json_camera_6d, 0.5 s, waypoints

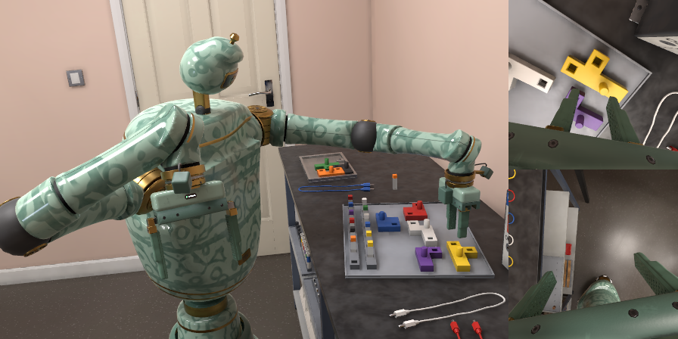R -85 146 827, 18 98 4, -93 19 -30, 110. L 505 147 1297, 8 94 33, 17 31 -94, 40. Base. Camera 702, -9 -94 -33
{"right": {"position": [-0.085, 0.146, 0.827], "rotation": [0.304, -0.021, -0.953, -0.935, 0.187, -0.302], "gripper": 0.110}, "left": {"position": [0.505, 0.147, 1.297], "rotation": [0.983, -0.125, 0.133, 0.166, 0.313, -0.935], "gripper": 0.040}, "base": [0.000, 0.000, 0.000]}

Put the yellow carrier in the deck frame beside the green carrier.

{"right": {"position": [-0.086, 0.146, 0.828], "rotation": [0.304, -0.021, -0.952, -0.935, 0.188, -0.302], "gripper": 0.110}, "left": {"position": [0.514, 0.177, 1.290], "rotation": [0.990, -0.120, 0.078, 0.112, 0.309, -0.945], "gripper": 0.040}, "base": [0.000, 0.000, 0.000]}
